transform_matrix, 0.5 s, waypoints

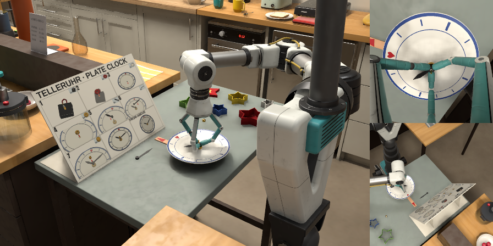R 433 -138 17, 0 0 -100, -100 8 0, 7, tips 0 -9 165, 8 4 165, -10 5 166. Camera -254 684 728, 59 -64 -49, -74 -67 -1
matrix: -0.078 -0.997 0.001 0.433 -0.997 0.078 0.003 -0.138 -0.004 -0.001 -1.000 0.017; gripper: 0.007; thumb: 0.000 -0.009 0.165; index: 0.008 0.004 0.165; middle: -0.010 0.005 0.166

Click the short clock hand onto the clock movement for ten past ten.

matrix: -0.078 -0.997 -0.001 0.432 -0.997 0.078 0.002 -0.138 -0.001 0.001 -1.000 0.018; gripper: 0.011; thumb: 0.000 -0.012 0.165; index: 0.010 0.006 0.166; middle: -0.012 0.007 0.166
